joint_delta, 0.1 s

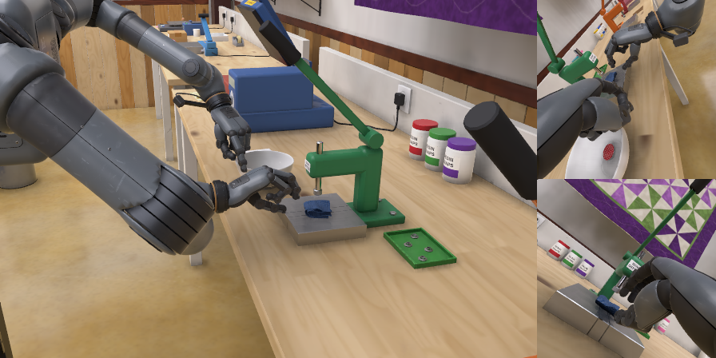R joints 46 33 -96 95 -47 -84 119, 546 9 71, 80 3 -60, 60 3 80, 23, tips 17 27 124, 25 66 124, 6 67 125, -13 41 66. L joints 46 92 -69 123 111 -28 -41, 475 230 83, 5 -9 -99, -42 90 -10, 0, tips 35 -77 94, 30 -110 121, 6 -40 65, -13 -37 60. Torso joints 766. Camera 257 -935 524, 24 89 -38, 97 -26 0

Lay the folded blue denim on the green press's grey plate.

R499510499511498502500501t500499500i500501500m500500500r500500499 L500500500500499500501500t500500501i500500500m500500500r500500500
